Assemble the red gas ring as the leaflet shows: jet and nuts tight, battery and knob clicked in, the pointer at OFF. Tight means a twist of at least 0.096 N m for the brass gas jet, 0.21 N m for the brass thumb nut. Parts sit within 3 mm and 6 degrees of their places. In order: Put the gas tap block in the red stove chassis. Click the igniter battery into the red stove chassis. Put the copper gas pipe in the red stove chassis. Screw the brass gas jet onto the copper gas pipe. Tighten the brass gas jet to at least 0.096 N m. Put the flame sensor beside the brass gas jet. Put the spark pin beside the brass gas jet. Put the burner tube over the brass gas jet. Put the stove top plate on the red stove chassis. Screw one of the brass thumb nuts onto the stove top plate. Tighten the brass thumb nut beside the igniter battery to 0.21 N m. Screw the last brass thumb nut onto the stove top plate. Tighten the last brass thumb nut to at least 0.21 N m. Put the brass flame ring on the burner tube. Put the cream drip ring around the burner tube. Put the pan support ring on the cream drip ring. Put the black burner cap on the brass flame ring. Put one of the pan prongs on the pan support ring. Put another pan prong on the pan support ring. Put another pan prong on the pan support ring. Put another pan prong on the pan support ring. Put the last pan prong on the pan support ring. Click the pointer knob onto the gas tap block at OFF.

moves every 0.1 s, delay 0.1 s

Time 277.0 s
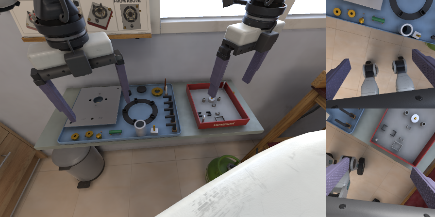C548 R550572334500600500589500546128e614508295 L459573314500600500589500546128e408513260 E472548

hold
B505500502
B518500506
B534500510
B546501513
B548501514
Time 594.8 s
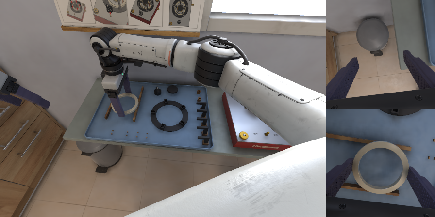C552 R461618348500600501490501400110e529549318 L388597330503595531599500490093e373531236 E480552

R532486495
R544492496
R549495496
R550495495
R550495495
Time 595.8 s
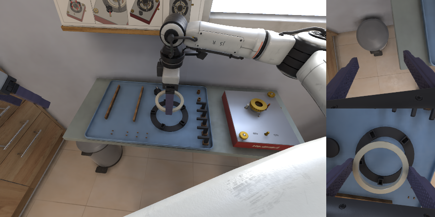C552 R512609343500600500490500400110e584546319 L388597330503595531599500490093e373531236 E480552

R550495496
R549494496
R549494495
R548494495
R546496497
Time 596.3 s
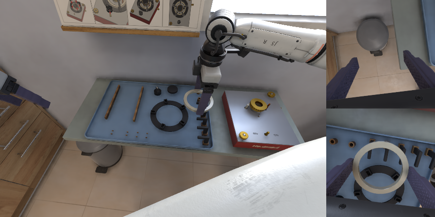C552 R537606341500600500491500400110e603543310 L388597330503595531599500490093e373531236 E480552

R544498499
R543498500e526491474
R542498500
R542499500
R542499500
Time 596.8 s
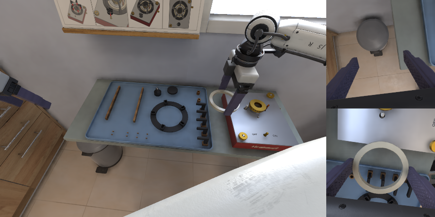C552 R561606340500600500491500400110e619541295 L388599330503595531599500490093e373531236 E480552

R542498500
R542498500
R542498501
R540498501
R530500500
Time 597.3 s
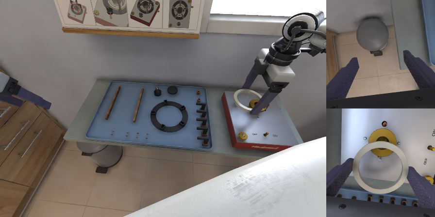C552 R584605340500600500491500400110e628537281 L388598330503595531599500490093e373531236 E480552

R519502500
R514503500
R514504499
R509508499
R503511500
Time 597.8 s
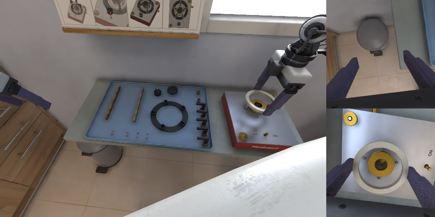C552 R594607340500600500490500400110e631535275 L388598330503595531599500490093e373531236 E480552

R500512500
R499512500
R500512500
R500512500
R500507500
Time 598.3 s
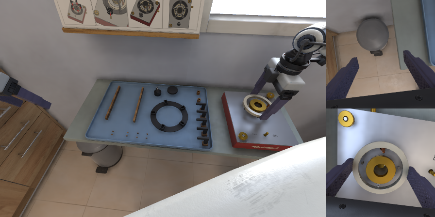C552 R594614340500600500490500400110e630536275 L388598330503595531599500490093e373531236 E480552

hold
R500500500
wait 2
R500501500
R499502500
R499502500
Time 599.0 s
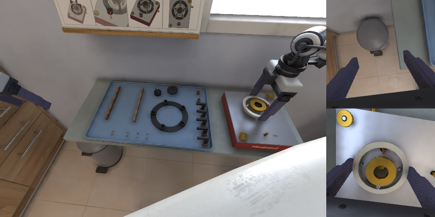C552 R594615340500600500490500400110e630536275 L388598330503595531599500490093e373531236 E480552

R500502500
R500503500
R500503500
R500503500
R500503500
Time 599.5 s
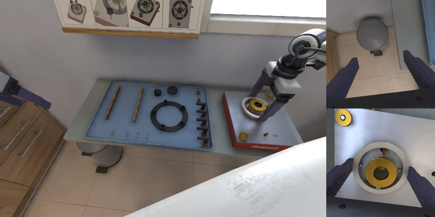C552 R594617340500600500490500400110e630536276 L388598330503595531599500490093e373531236 E480552

R500502500
R500502500
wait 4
R500501500500500500514
hold
hold
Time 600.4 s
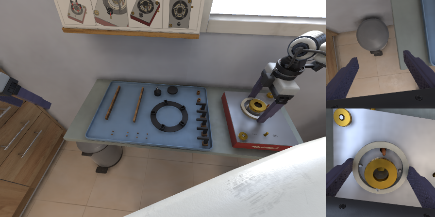C552 R594618340500600500490500400110e630536276 L388598330503595531599500490093e373531236 E480552

hold
hold
hold
R500494500
R500484500
R500476500
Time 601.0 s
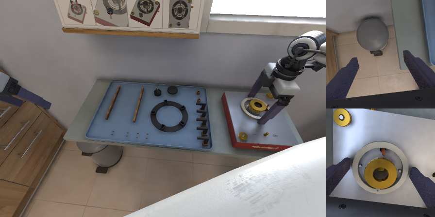C552 R594617340501600500490500400124e630536275 L388598330503595531599500490093e373531236 E480552

R500474500
R500480500
R500490500
hold
hold
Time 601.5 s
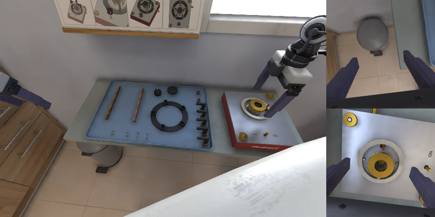C552 R594606340500600500490500400124e631535274 L388598330503595531599500490093e373531236 E480552

hold
R489499500500495500494
R477497499500491500500
R472497499500489500500
R473497500500489500494
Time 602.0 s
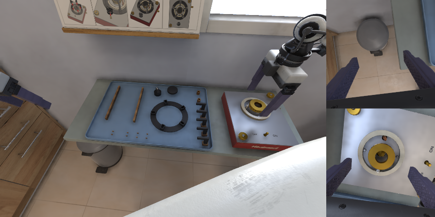C552 R587605340500600500499500400118e630536277 L388598330503595531599500490093e373531236 E480552

R473497500500489500500
R472497500500489500494
R465500500500486500500
R459504501500483501494e485506526
R456506501500481500500
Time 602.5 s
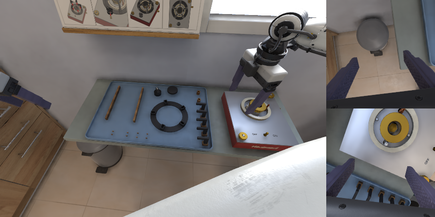C552 R570605340501600500524500403100e625539286 L388598330503595531599500490093e373531236 E480552

R456504501500480500494
R456504500500480500500
R455505501500481501494
R455505501500481501500
R456505501500481500494e469504526
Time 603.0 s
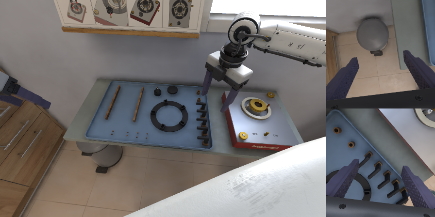C552 R543607340500600500561500420088e609543305 L388598330503595531599500490093e373531236 E480552

R456505501500481500500
R456505500500481501494
R456505501500481501500
R456504502500481500494
R456504502500481500500
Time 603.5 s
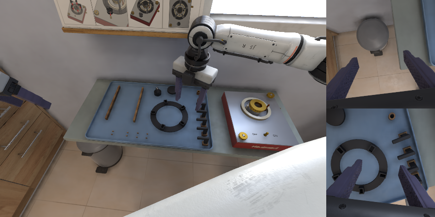C552 R522610341500600500583499444070e594546315 L388598330503595531599500490093e373531236 E480552

R456505501501481501494
R456504501501481501500
R458504501501481501494
R467510502500485500500
R476517502500490500494
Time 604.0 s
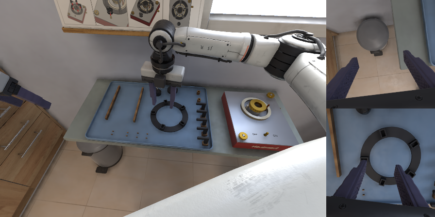C552 R497614342501600500598499479058e569548323 L388598330503595531599500490093e373531236 E480552

R480520502500492501500
R483518503501493501494
R490511502
R496504500500499500494
R500500500
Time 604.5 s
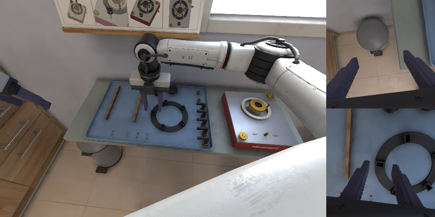C552 R490621343501600500599499489040e562551323 L388598330503595531599500490093e373531236 E480552

R500500500500500501494
hold
hold
R500503500501500500496
R500508500
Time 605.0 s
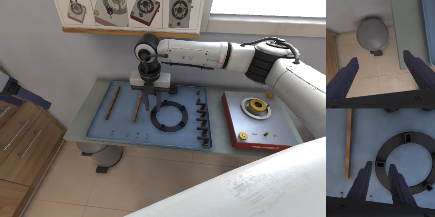C552 R490621343500600500599500489030e562552323 L388598330503595531599500490093e373531236 E480552

R500510500
R500509501
R500508500
R500507500
R500506500
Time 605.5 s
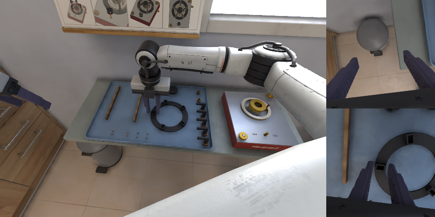C552 R490626343500600501599500489030e562554322 L388598330503595531599500490093e373531236 E480552

R499505500
R499503500
R500501500
hold
hold
R500500500499500500470
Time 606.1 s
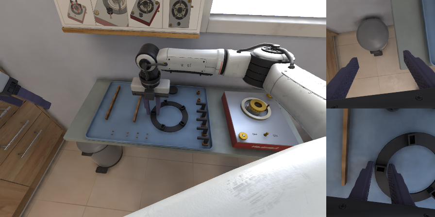C552 R490628343500600501599500489030e562555322 L388598330503595531599500490093e373531236 E480552

hold
R500500500500500500500
hold
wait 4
R500498500
R500497500
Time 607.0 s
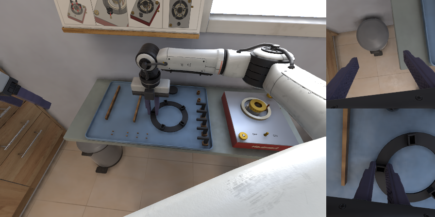C552 R490628343500600500599500489020e562555322 L388598330503595531599500490093e373531236 E480552

R500495501
R500495501
R500495500
R500496500
R500496500500500499500
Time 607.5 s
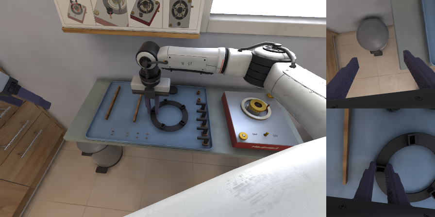C552 R489626343499600500599501489020e562554322 L388598330503595531599500490093e373531236 E480552

hold
hold
R500499500500500499500
R500498500
R500494499
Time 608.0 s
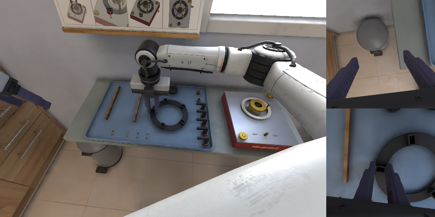C552 R489625343500600500599500489020e562553322 L388598330503595531599500490093e373531236 E480552

R500490499
R500488500
R501487500
R503484500
R506482500
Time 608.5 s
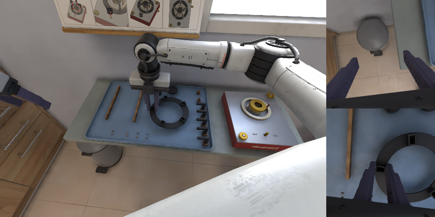C552 R490620343500600500599500489020e562551323 L388598330503595531599500490093e373531236 E480552

R508481500
R509482499
R520486498500501499500
R531492498500503499500
R537494498499504499500
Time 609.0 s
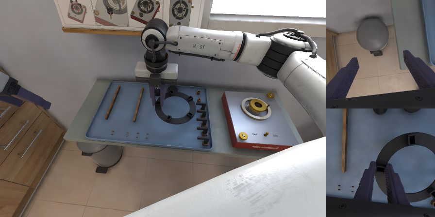C552 R499611342500600501599500487020e572547322 L388598330503595531599500490093e373531236 E480552

R537493497499503499500
R537493497500503499500
R537493497500504499500
R537494497499504499500
R537494496499503499500
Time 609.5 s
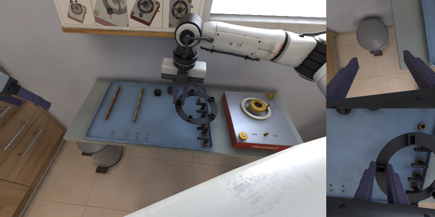C552 R517608341500600501598501481020e587546318 L388598330503595531599500490093e373531236 E480552

R537494496499503499500
R537493497500503498500
R537493497500504498500
R536494498499504499500
R537496502499504499500
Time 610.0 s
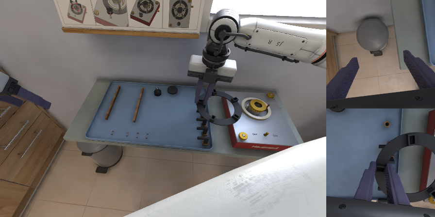C552 R540605339500600500596500474020e607543307 L388598330503595531599500490093e373531236 E480552

R537498506500504499500
R536498508500504499500
R536498508500504499500
R536498508500504499500
R536498508500504499500
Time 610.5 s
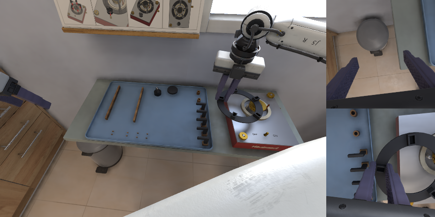C552 R560604343500600501594500467020e618540296 L388598330503595531599500490093e373531236 E480552

R536498508499504499500
R534499508499504499500
R525500505500503499500
R516501502
R512502502
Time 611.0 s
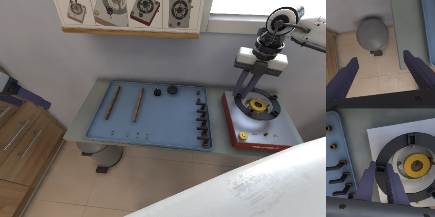C552 R575604346500600500592500462020e623539289 L388598330503595531599500490093e373531236 E480552

R511503501500501499500
R506506500
R502508500
R501509500
R501509500
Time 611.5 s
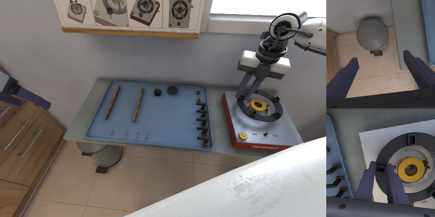C552 R578608346500600500592500461020e624539287 L388598330503595531599500490093e373531236 E480552

R500509500
R500508500
R500505500
hold
hold
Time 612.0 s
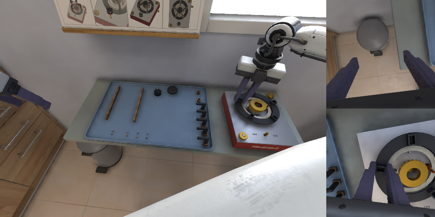C552 R578612347500600500592500461020e624540287 L388598330503595531599500490093e373531236 E480552

hold
R500500500
hold
R501501500
hold
R500501499
R500502499
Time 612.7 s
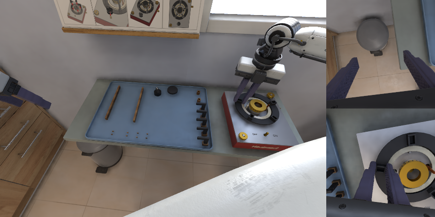C552 R578613347500600500592500461020e624540287 L388598330503595531599500490093e373531236 E480552

R500502500
R500502501
R500502500
R500502500
R500502500
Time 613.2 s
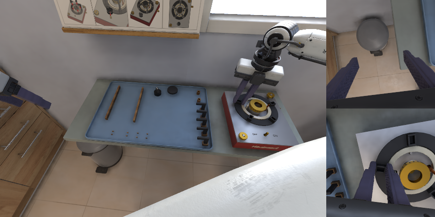C552 R578615347500600500592500461020e624540287 L388598330503595531599500490093e373531236 E480552

R500502500
hold
hold
R500501500500500500515
R500501499500500500506
hold
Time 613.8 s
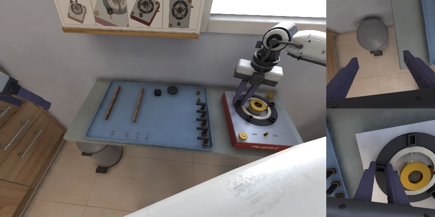C552 R578615347500600500592500461020e624540288 L388598330503595531599500490093e373531236 E480552

hold
hold
R500500501
R500492501
R500484501
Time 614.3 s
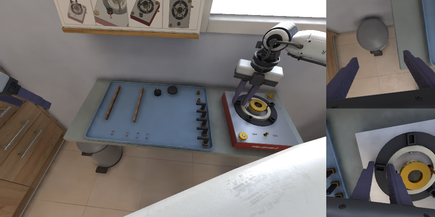C552 R578615347501600500592500461026e624540288 L388598330503595531599500490093e373531236 E480552

R500480500
R500481499
R500488499
hold
hold
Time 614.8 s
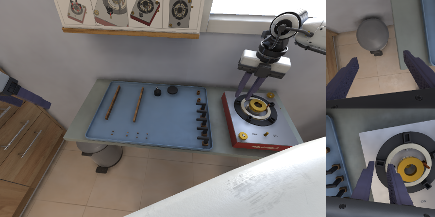C552 R578606347500600501592500461026e624539287 L388598330503595531599500490093e373531236 E480552

hold
hold
R484500502503497499531
R469499504506494498500
R463498505507493497500e488501518
R464499505508494497500
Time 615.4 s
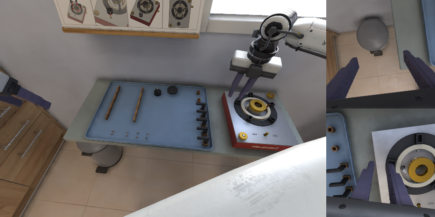C552 R567606348503600508595500467026e621540292 L388598330503595531599500490093e373531236 E480552

R463503508508495498500
R463507511507495499500
R462508513506495499500
R462507512506495499500
R462507512507495499500
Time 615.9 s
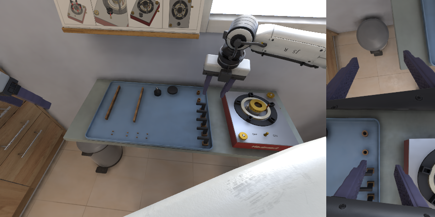C552 R549609353505598520597500476057e612543302 L388598330503595531599500490093e373531236 E480552

R463508512507496499500e476505519
R463508512507496499500
R462507512507495499500
R462507511507495499500
R464507512507496499500
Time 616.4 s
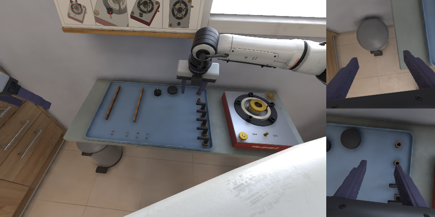C552 R528613360505595532599500484057e597546313 L388598330503595531599500490093e373531236 E480552

R473508516505497500500
R482510519503497500500
R487510520502498500500
R486510520502498501500
R486510520502498500500
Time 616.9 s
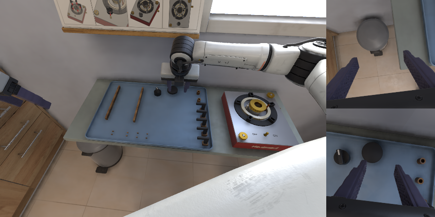C552 R515618370504592539599500489057e583550319 L388598330503595531599500490093e373531236 E480552

R488510519502499500500
R492506511
hold
hold
hold
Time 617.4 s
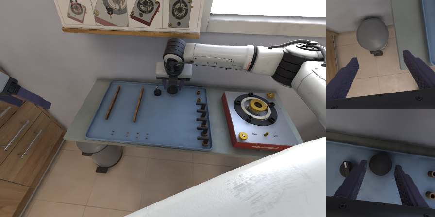C552 R512621375504591541600500490057e578552320 L388598330503595531599500490093e373531236 E480552

R500504503500499500503
R500507505
R501508505500500500500
R501508505
R501508505
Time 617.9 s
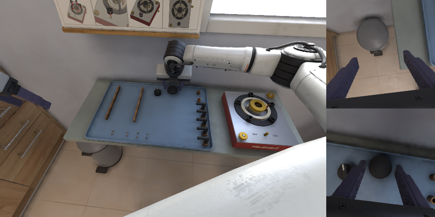C552 R512624377504591541600500491060e578553320 L388598330503595531599500490093e373531236 E480552

R501508505
R500506503
R500504502
R500503501
R500503501
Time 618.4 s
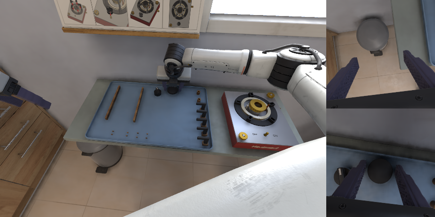C552 R512627379504591541600500491060e577554320 L388598330503595531599500490093e373531236 E480552

hold
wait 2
R500500500500500500495
hold
hold
R500500500500500500495
